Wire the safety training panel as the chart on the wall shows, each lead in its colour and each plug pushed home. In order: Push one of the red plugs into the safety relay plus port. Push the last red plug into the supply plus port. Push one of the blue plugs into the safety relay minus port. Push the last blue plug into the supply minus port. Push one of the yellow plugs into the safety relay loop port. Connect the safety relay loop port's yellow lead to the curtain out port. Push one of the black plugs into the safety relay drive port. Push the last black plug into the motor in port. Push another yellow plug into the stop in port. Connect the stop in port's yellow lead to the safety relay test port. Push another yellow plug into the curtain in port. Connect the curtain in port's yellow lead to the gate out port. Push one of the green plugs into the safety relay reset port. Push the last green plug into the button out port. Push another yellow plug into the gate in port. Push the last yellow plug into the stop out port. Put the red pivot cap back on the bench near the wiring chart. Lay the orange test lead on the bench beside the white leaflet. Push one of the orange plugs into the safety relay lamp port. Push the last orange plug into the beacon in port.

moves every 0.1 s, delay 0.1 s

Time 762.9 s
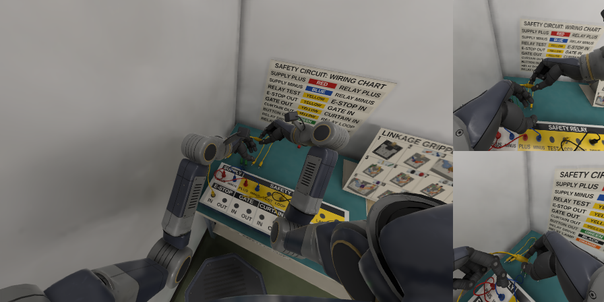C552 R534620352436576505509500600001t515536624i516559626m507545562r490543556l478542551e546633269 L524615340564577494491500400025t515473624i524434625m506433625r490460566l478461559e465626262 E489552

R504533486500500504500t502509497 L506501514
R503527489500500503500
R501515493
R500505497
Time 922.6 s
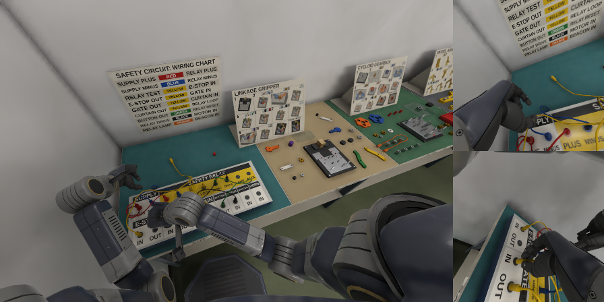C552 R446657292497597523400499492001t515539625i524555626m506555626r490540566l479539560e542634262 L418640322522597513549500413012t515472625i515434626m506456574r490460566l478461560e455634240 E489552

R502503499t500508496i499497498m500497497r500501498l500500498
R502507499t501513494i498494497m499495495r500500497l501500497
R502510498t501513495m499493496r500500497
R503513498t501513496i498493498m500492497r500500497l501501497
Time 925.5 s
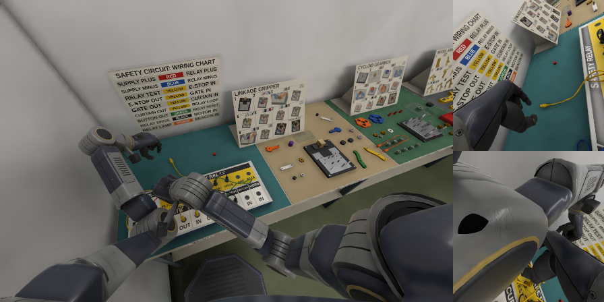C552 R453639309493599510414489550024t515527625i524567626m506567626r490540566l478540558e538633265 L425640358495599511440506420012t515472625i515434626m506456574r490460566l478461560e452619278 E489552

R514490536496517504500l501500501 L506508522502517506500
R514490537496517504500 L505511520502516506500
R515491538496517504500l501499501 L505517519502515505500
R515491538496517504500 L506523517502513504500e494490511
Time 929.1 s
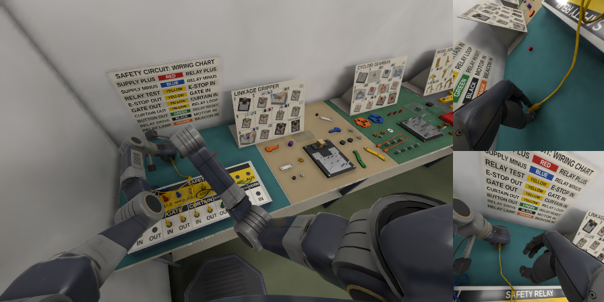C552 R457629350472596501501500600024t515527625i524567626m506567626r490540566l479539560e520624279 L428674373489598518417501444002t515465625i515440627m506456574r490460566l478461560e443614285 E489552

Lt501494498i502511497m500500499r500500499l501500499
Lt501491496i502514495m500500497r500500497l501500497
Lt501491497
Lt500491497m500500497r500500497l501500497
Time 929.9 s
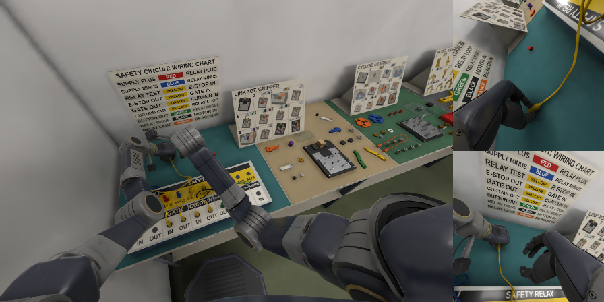C552 R458630350473596501501500600024t515527625i524567626m506567626r490540566l479539560e520624278 L428673372489598516418501443000t515465624i516443626m507456568r490460560l479460554e444614284 E489552

L502478498495493491500t501492498i502511497m500500497l500500498
L504477497494490488500t501494499i501507498m500500497l500499499
L505478496494489488500m500500499r500499500
L507481496493489488500t501493498m500500501r500499501l500499501
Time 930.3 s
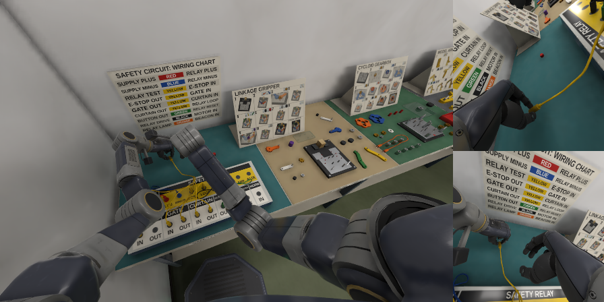C552 R458629350472596501501500600024t515527625i524567626m506567626r490540566l479539560e520624278 L429665371502600509426507433002t515466625i516443627m507456565r490459558l479460553e444613285 E489552

L508483495493489488500m500500502
L508484494493489487500
L509485493493490487500
L510486493493490488500m500500501r500500501l500501501
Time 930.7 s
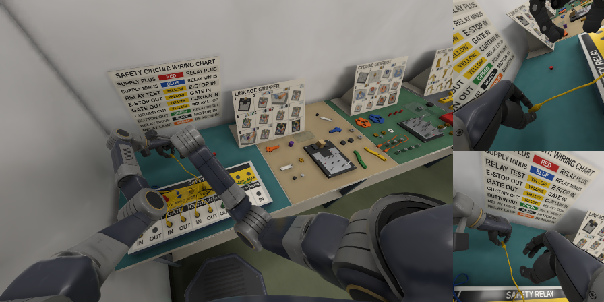C552 R458629350473596501501500600024t515527625i524567626m506567626r490540566l479539560e520624278 L433658369521598500440512421001t515466625i516443627m507456567r490458559l479459554e445612286 E489552

L511488492493489488500
L512490491494489488500
L513491490494489488500e512503497
L514492490493489487500e513503496
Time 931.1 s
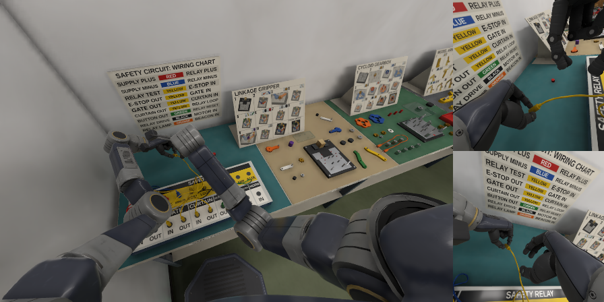C552 R458629350473596501501500600024t515527625i524567626m506567626r490540566l479539560e520624278 L439653365539592495457514411001t515466625i516443627m507456568r490458560l478460555e448614284 E489552

L514492490493490487500
L515494490493490488500
L515496489493489488500
L516496489494489487500
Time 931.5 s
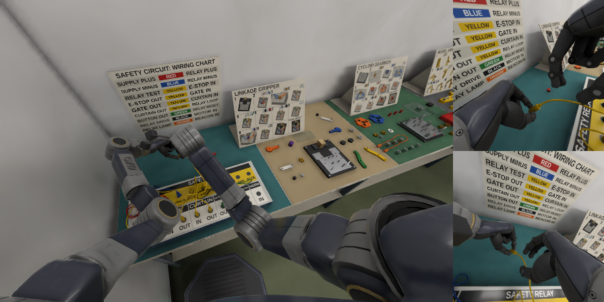C552 R458629350473596501501500600024t515527625i524567626m506567626r490540566l479539560e520624278 L446650361557582494475510404001t515466625i516443627m507456568r490458560l478460555e454616281 E489552

L516498488494489487500
L516499488493490488500
L517500488493490488500
L513501491495492490500
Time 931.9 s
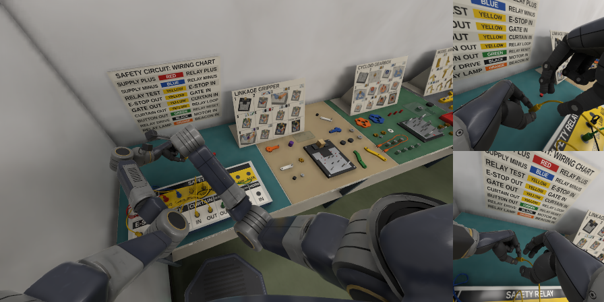C552 R458629350473596501501500600024t515527625i524567626m506567626r490540566l479539560e520624278 L453648357572569497493503400001t515466625i516443627m507456568r490458560l478460555e461620274 E489552

hold
L501499499
L501499499500500500500
hold
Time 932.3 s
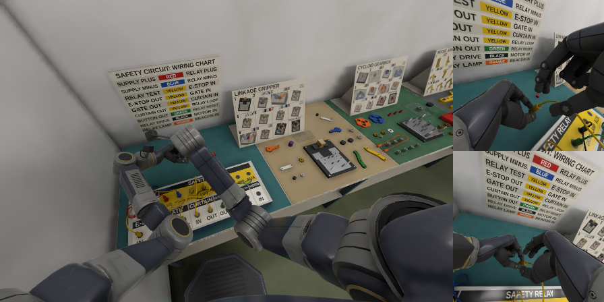C552 R458629350472596501501500600024t515527625i524567626m506567626r490540566l479539560e520624278 L455648355577564499499500400001t515466625i516443627m507456568r490458560l478460555e463622271 E489552

hold
R503504505500502501500
R505510510500504502500
R506513509500504502500
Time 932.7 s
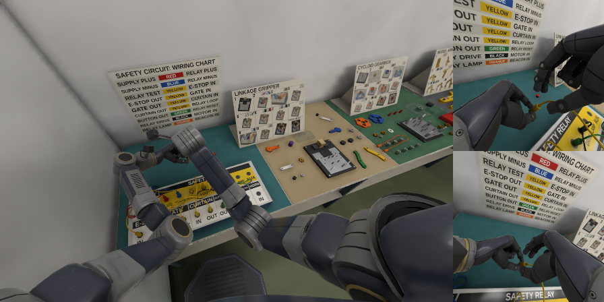C552 R458632353471596501504500600024t515527625i524567626m506567626r490540566l479539560e521624278 L456648355577564499499500400001t515466625i516443627m507456568r490458560l478460555e463622271 E489552

R506514505500504502500
R505517501
R504519499
R502517499
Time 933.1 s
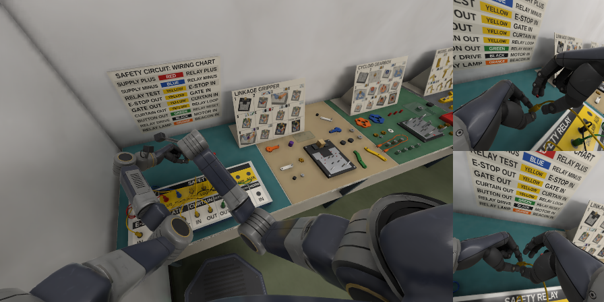C552 R460639354470595502507500600024t515527625i524567626m506567626r490540566l479539560e524626276 L456648355577564499499500400001t515466625i516443627m507456568r490458560l478460555e463622271 E489552

R501514499t500505500i500495500m500495500
R500508499t500506500i500494500
R499504499t500506500i500493500m500494500
Rt500506500i500493500m500494500
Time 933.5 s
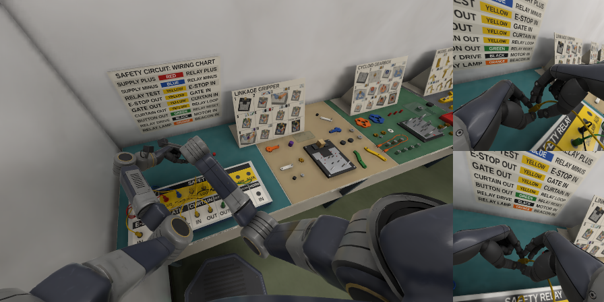C552 R460644354470595502507500600013t515533625i524561626m506562626r490540566l479539560e525627275 L455648355577564499499500400001t515466625i516443627m507456568r490458560l478460555e463622271 E489552

Rt500505500i500494500m500494500
Rt500506500i500493500m500494500
Rt500502499i500496499m500498499 Lt502492498i501506498
Rt500508497i499497498m500496497r500500499l500500499
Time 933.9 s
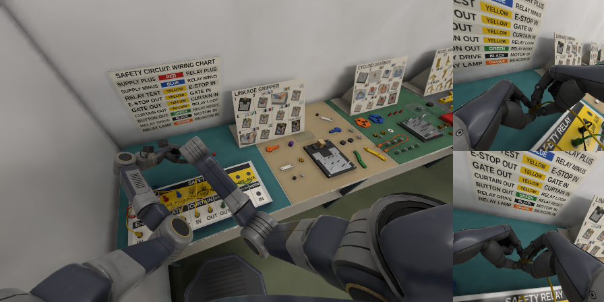C552 R460644354470595502507500600005t515536626i524554626m506558627r490540566l479539560e525627275 L455648355577564499499500400001t515466625i516443626m507456568r490458560l478460555e463622271 E489552

Rt501515494i498496497m500493495r500500497l500500497
Rt501513495m500493496l501500497
Rm500492497r500500497
Rm500493497r500500497l501501497
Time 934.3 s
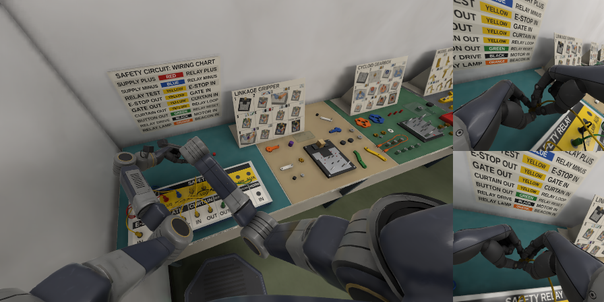C552 R460644354470595502507500600003t516538624i523554625m506559625r490540563l479539557e525627275 L456648355577564499499500400001t515465625i516442626m507456568r490458560l478460555e463622271 E489552

hold
Rr500500497l500500498 Lt501495499i501505499
Rr500500497l500500498 Lt500498500i500502500
Lt500501500i500499500
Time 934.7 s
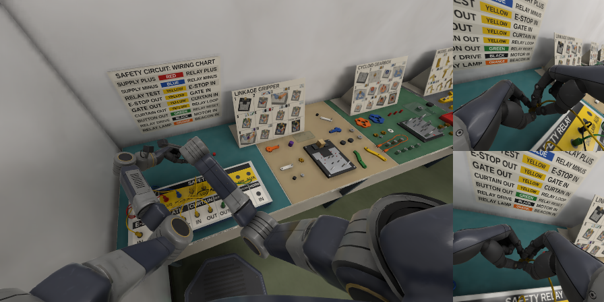C552 R460644354470595502507500600003t516538624i523554625m506559626r490540560l479539554e525627275 L455648355577564499499500400002t515466625i516442627m507456568r490458560l478460555e463622271 E489552

Lt500502500i500498500
R501499499r500501498l500501498 Lt500503499i500497499
Lt500504500i499495500
Lt500507500i499492499m500500502r500500502l500500502
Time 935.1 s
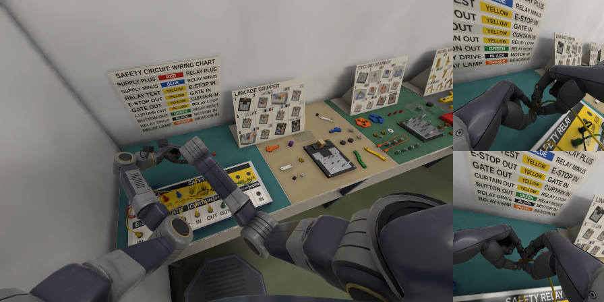C552 R460644354470595502507500600003t516538624i523554625m506559626r490540557l479540552e525627275 L455648355577564499499500400006t515469625i516439626m507456568r490458560l478460555e463622271 E489552

Rr500501499l500501499 Lt500504500i499494499m500501504r500502503
L500499499r500501504
Li500499500m500501503r500501503l500500502
Rr499502499 Lt500499500m500500502
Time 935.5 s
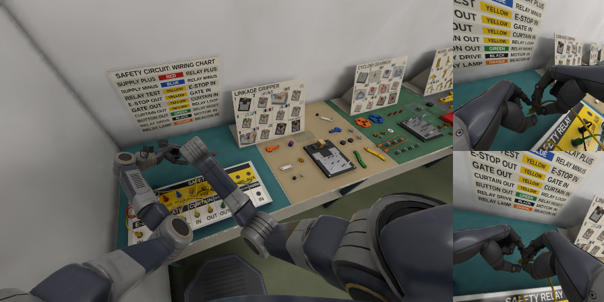C552 R460644354470595502507500600003t516538624i523554625m506559626r490541556l478541551e525627275 L455648355577564499499500400013t515473625i515434625m507457572r490460564l478460557e463622271 E489552

L498497499m500500502r500500502
R501499499500499500500 L494494499i500501500l501500501
R500496496502495499500 L489490499
R500493493503489499500 L486486497500499500500
